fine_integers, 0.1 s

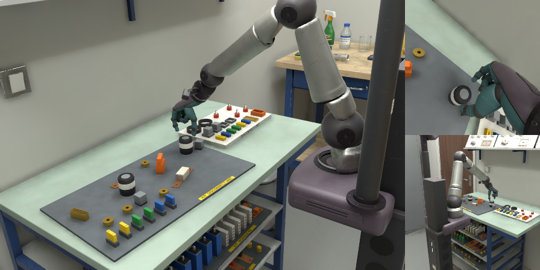R 577 63 91, 0 0 -100, 100 1 0, 38, tips 15 10 125, 15 83 126, 6 43 74, -10 40 66, -21 39 59. Base. Camera -256 1037 654, 56 -72 -41, -80 -60 -4
57652,6257,9085,22109,22316,-59,3782,1479,1035,12469,1522,8285,12551,645,4350,7374,-955,4012,6573,-2095,3871,5917,0,0,0

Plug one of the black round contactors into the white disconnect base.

57548,6354,8512,22111,22320,-60,3739,1552,1092,12456,1524,8258,12552,643,4365,7364,-961,4068,6558,-2076,3890,5879,-4,3,0
